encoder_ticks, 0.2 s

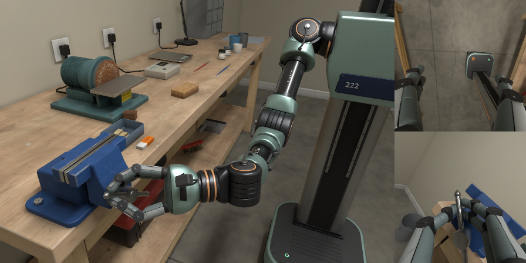R joints 44 4 57 -79 -56 124, 756 -476 235, 53 -85 -1, -62 -39 68, 0, tips 0 -11 146, 12 8 146, -12 3 145. L joints 19 141 129 -37 78 -66, 314 327 389, 0 0 -100, 0 -100 0, 126, tips 0 75 145, 12 -74 147, -12 -74 147. Torso joints 592. Camera 1059 -210 577, -82 -32 -48, -38 92 4
2547,2097,2693,1146,1406,3462,0,0,-11,146,12,8,146,-12,3,145,2269,3656,3518,1628,2934,1295,126,0,75,145,12,-74,147,-12,-74,147,592

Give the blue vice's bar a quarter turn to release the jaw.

2521,2097,2754,1166,1399,3571,0,0,5,138,12,-1,142,-12,-1,143,2272,3650,3519,1624,2937,1298,126,0,75,145,12,-74,147,-12,-74,147,592
